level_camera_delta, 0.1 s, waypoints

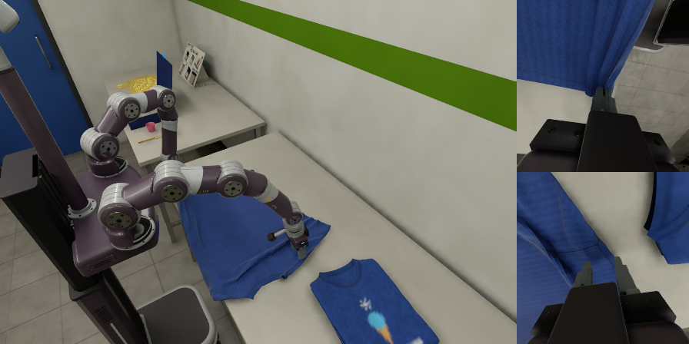R 108 974 720, 15 99 3, 39 -3 -92, 42. L -447 1008 1103, -3 100 -4, -86 -5 -50, 2. Base. Camera 1034, -3 63 78, 100 5 0

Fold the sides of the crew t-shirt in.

R503537501501505502510 L500500500500500500498
